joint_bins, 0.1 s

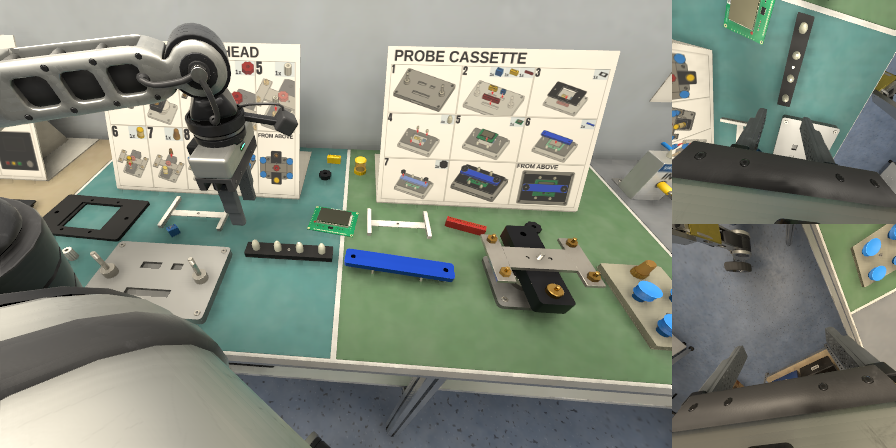R joints -6 122 7 114 -60 78 -79, 351 -370 206, 0 1 -100, 97 24 0, 110. L joints 78 94 -75 129 -87 92 -23, 296 372 115, 0 0 -100, -84 -54 0, 48. Torso joints 404. Base. Head 36 46. Camera 105 48 429, 56 41 -72, 59 -80 0

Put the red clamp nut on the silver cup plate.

129 128 128 128 129 129 128 255 135 147 121 125 130 127 105 111 127 128 128 128 128 128
